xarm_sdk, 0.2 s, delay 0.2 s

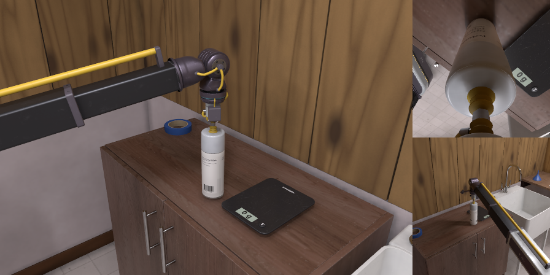R 312 -866 1058, 0 0 -100, 0 -100 0, 0. Camera -549 -760 1461, 90 -9 -43, -11 -99 -1
arm.set_servo_cartesian([311.5, -866.4, 1057.8, -179.9, 0.1, 0.0])
arm.set_gripper_position(0)

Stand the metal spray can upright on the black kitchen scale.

arm.set_servo_cartesian([310.8, -866.4, 1072.2, -180.0, 0.0, -0.1])
